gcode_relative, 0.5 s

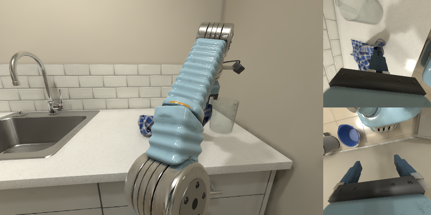R 313 -139 941, 0 0 -100, 0 100 0, 94. L 165 546 1070, 15 51 -85, -9 -85 -52, 2. Camera -21 94 1203, 9 95 -29, 100 -9 0

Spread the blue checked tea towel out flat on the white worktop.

T2 G91 G1 X21.6 Y-38.7 Z-42.6 A-13.6 B-4.4 C15.1 S1.2
